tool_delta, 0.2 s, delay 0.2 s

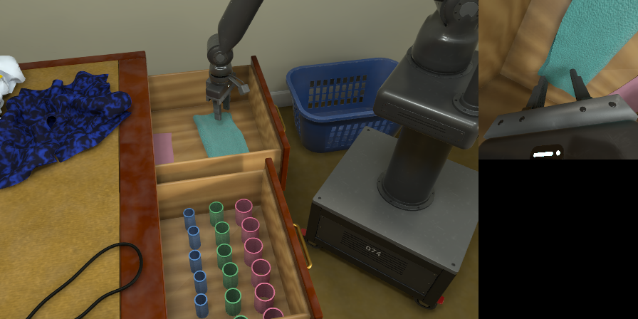R -52 926 1081, 0 100 0, -44 0 -90, 46. Camera 977, 0 73 69, 100 0 0

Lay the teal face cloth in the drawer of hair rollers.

R518525483501505475500
